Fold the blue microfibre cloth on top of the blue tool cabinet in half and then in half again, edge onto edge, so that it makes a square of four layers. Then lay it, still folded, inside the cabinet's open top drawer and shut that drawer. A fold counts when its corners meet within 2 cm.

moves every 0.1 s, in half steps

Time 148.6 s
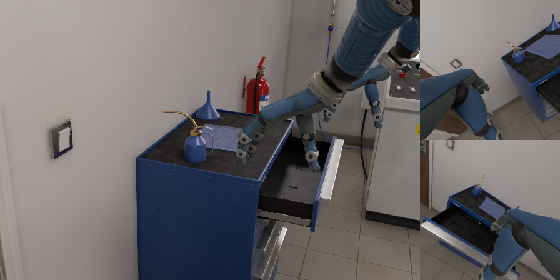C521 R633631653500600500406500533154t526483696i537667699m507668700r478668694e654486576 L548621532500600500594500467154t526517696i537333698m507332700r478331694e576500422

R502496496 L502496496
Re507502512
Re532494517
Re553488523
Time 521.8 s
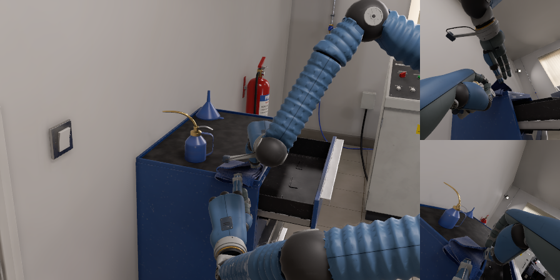C521 R539649594504582557506443582010t527558699i537582691m507607700r478608694e600529548 L526682569517542589527585455000t556376651i550324693m510436604r482440595e548617416

L514500546
L508498526
hold
hold
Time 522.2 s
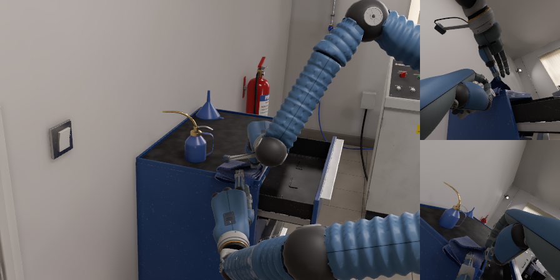C521 R539649594504582557506443582010t527558699i537582691m507607700r478608694e600529548 L527682575515542589527585455000t556376651i550324693m510436604r482440595e550619421

hold
hold
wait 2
L502496496
L503496495
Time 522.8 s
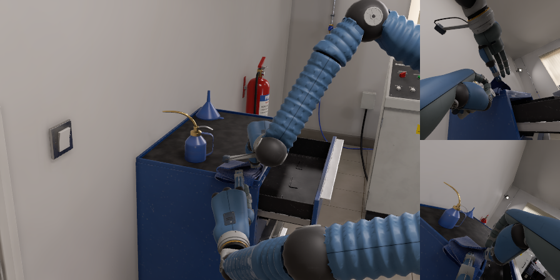C521 R539649594504582557506443582010t527558699i537582691m507607700r478608694e600529548 L527682575515542590527585455000t556376651i550324693m510436604r482440595e550619421

hold
hold
hold
hold
L504498502e510516511
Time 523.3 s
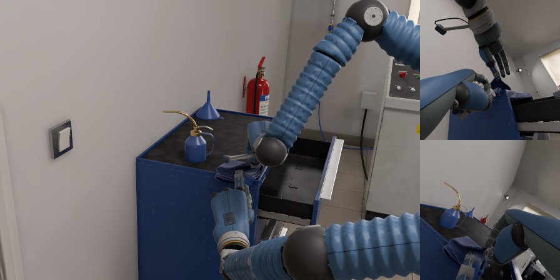C521 R539649594504582557506443582010t527558699i537582691m507607700r478608694e600529548 L527682575515542590527585455000t556376651i550324693m510436604r482440595e550619420

L503502504
L505506504
L505506504
L506506507
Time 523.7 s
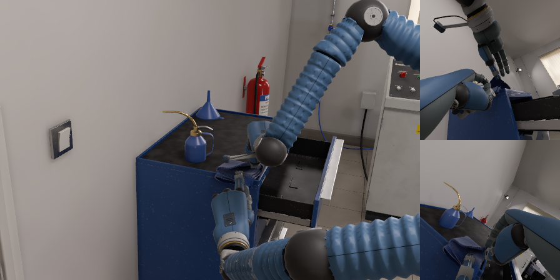C521 R538649594504582557506443582010t527558699i537582691m507607700r478608694e600529548 L527684576515542589527585455000t556376651i550324693m510436604r482440595e551621421

L506504507
L506504507
L505504504
L505504504
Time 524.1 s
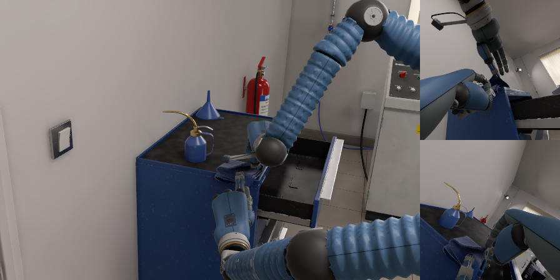C521 R539649594504582557506443582010t527558699i537582691m507607700r478608694e600529548 L528685577515542590527585455000t556376651i550324693m510436604r482440595e552622423

L503504504
L503502504
L504502502
L504500502
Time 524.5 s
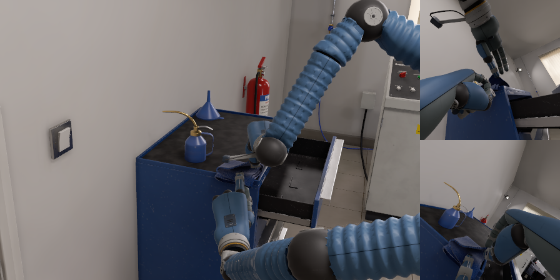C521 R539649594504582557506443582010t527558699i537582691m507607700r478608694e600529548 L528686578515542590527585455000t556376651i550324693m510436604r482440595e553623425

L504502502
L504500502500498500500
L504502502
hold
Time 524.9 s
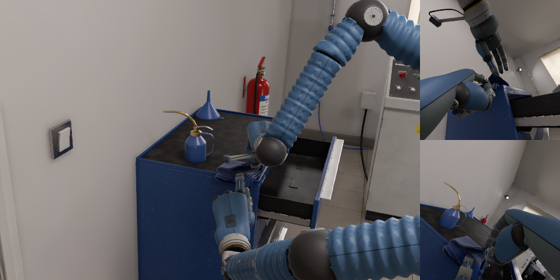C521 R539649594504582557506443582010t527558699i537582691m507607700r478608694e600529548 L528687579515542590528585456000t556376651i550324693m510436604r482440595e553624426

L504502502
hold
hold
Li500501501
hold
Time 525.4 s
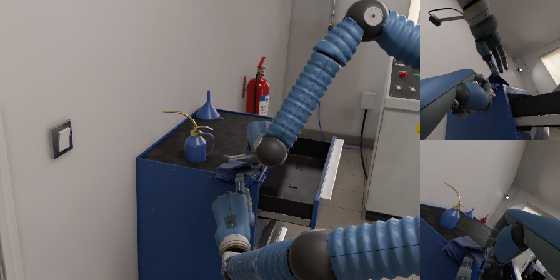C521 R539649594504582557506443582010t527558699i537582691m507607700r478608694e600529548 L528687579514542590528585456000t556376651i550324693m510436604r482440595e554624426

hold
R499498493
R496500489
R493502486
R492504485
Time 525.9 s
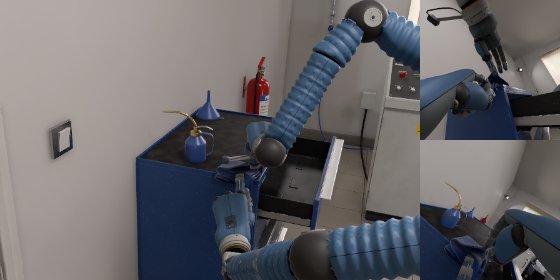C521 R538650593504582557506443582010t527558699i537582691m507607700r478608694e599530547 L528687579514541590528586456000t556376651i550324693m510436604r482440595e554625426

R493504486499500502500
R495504487 Li499502500
R496504489
R498504490
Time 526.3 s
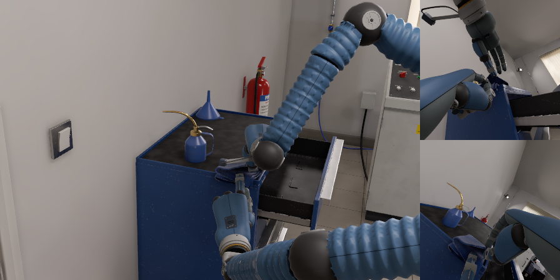C521 R536651591504582557507443582010t527558699i537582691m507607700r478608694e598531546 L528687579514541590528586456000t556376651i550325693m510436604r482440595e554624426

R498506490
R500506491 Li500501501
R500506491
R499506493
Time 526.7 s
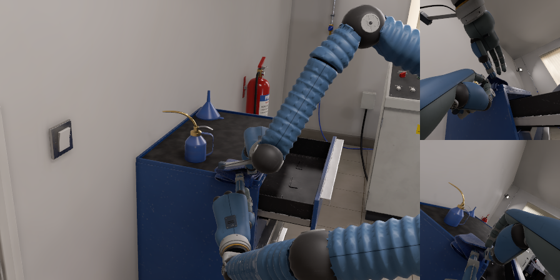C521 R536653589504582557507443582010t527558699i537582691m507607700r478608694e597533545 L528687579514541590528585456000t556376651i550324693m510436604r482440595e554624426

hold
hold
Li501501500
hold
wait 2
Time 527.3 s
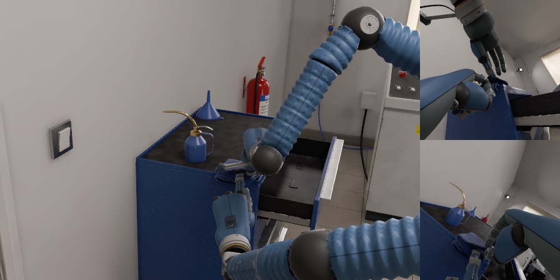C521 R535654589504582557507443582010t527558699i537582691m507607700r478608694e597534545 L528687579514541590528585456000t556376651i550324693m510436604r482440595e554624426

hold
R502496496
hold
Li500502501
R502496496
hold
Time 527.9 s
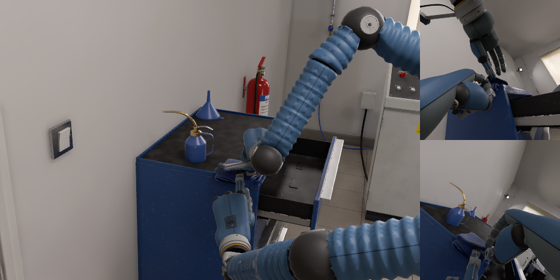C521 R535654589504582557507443582010t527558699i537582691m507607700r478608694e597533545 L528687579514541590528585456000t556376651i550325693m510436604r482440595e554624426

hold
R502498496 Li499501500
R502498492
R499498488501500498500
R499498488
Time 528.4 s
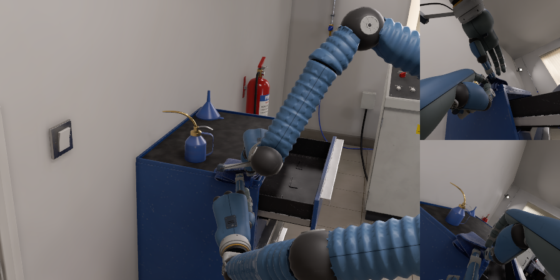C521 R535654588504582557506443582010t527558699i537582691m507607700r478608694e597534544 L528687579514541590528585456000t556376651i550324693m510436604r482440595e554624426

R500498491 Li500501501
hold
hold
hold
R503496504
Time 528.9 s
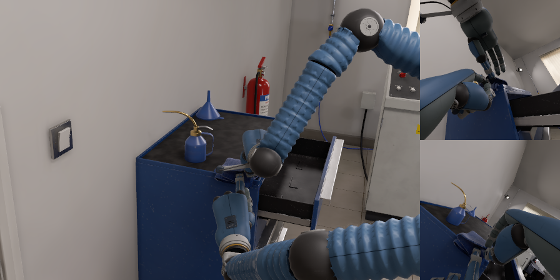C521 R535654587505582557506443582010t527558699i537582691m507607700r478608694e596535543 L528687579514541590528586456000t556376651i550324694m510436604r482440595e554624426

R503498508
R504498511
R504500511 Li501501500
R504498511502498501500
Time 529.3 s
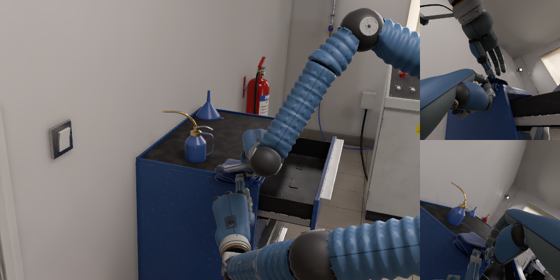C521 R535654588505582557506443582010t527558699i537582691m507607700r478608694e596534544 L528687579514541590528586456000t556376651i550324693m510436604r482440595e554624426

R505498509
R504498506
hold
hold
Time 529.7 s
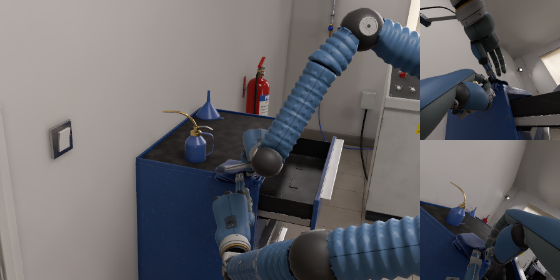C521 R535655590504582558505442581010t527558699i537582691m507607700r478608694e597534545 L528687579514541590528585456000t556376651i551324693m510436604r482440595e554624426

Li500501500
hold
Rt502498499i500497500
Rt502497500
Rt502496500 Li499501501
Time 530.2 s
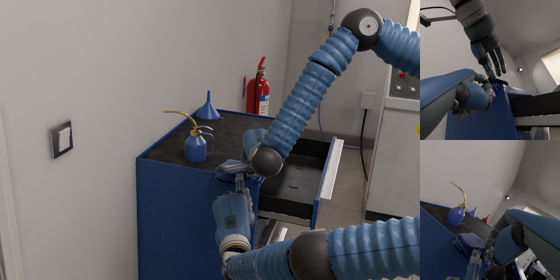C521 R535655590504582558505442581013t527555699i537580691m507607700r478608694e597534545 L528687579514541590528585456000t556376651i550324693m510436604r482440595e554624426

Rt501494500i500497500
hold
Rt499494500
Rt499492501i500500501
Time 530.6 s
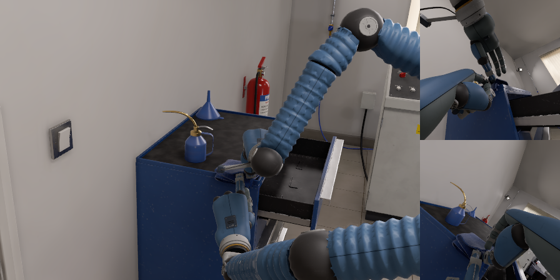C521 R535655590504582558505442581018t527548699i537577691m507607700r478608694e597534545 L528687579514541590528586456000t556376651i550324693m510436604r482440595e554624426

Rt499492501
Rt499492500i500501501
Rt499493500i500502501
Rt499493500 Li500501500
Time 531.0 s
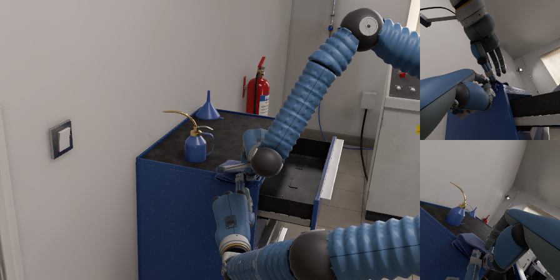C521 R535655590504582558505442581029t526538700i537579693m507607700r478608694e597534545 L528687579514541590528586456000t556376651i550324693m510436604r482440595e554624426

Rt499492500i500502501
Rt499493500
Rt499493500 Li501501501
Rt499493500i500501501
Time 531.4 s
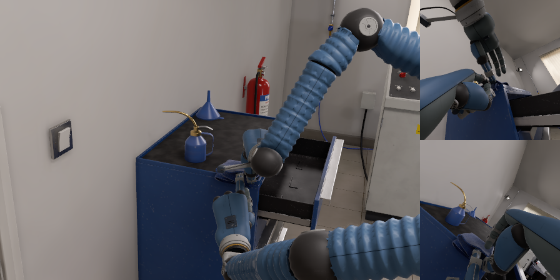C521 R535655590504582558505442581039t525529700i537580693m507607700r478608694e597534545 L528687579514541590528585456000t556376651i550324693m510436604r482440595e554624426

Rt499493499 L502496496
R501492494t499494499 L501492494497500501500i500502500
R499488488497502501500t499494499i500501501 L499486488
R499484484 L496482480
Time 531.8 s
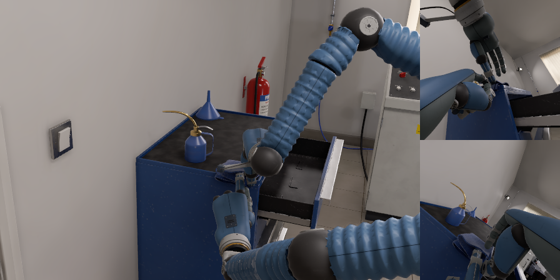C521 R535654589504582557506443582047t523521699i537582695m507607700r478608694e597534544 L528686579514542590528585455000t556376651i550326693m510436604r482440595e553623425

R498482486t500498500i500501501 L492482470
R499482488i500501501 L489482462i500499500
R499480493i500502501 L489480453500502500500
R501480494i500502501 L484482440e485486460
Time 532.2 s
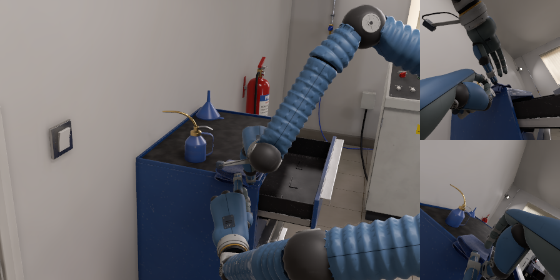C521 R534651587504582557506443582049t523520699i537583696m507607700r478608694e597533544 L526684572514543589527585455000t556376651i551325693m510436604r482440595e550620419

R502478496i500502501 L485482424e482484448
R503478495 L480480400499502502500e478476428
R502478496i500501501 L480472382499502502500e475462411
R502484496i500501501 L482460373496500505500e474446395
